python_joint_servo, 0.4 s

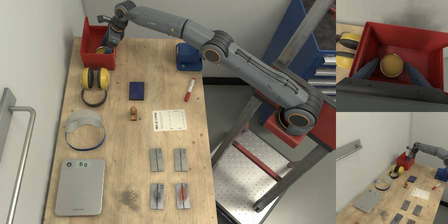R joints 75 68 30 -160 -61 -38, 366 -870 44, 38 -26 -89, -68 -73 -7, 100. Torso joints 611. Camera 918 -22 1193, -40 -30 -86, -68 73 7
arm.servo_j([1.310, 1.191, 0.528, -2.798, -1.073, -0.660])
arm.gripper.move(0.100)
torso.move(0.611)

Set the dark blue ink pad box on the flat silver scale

arm.servo_j([1.312, 1.085, 0.580, -2.791, -1.076, -0.661])
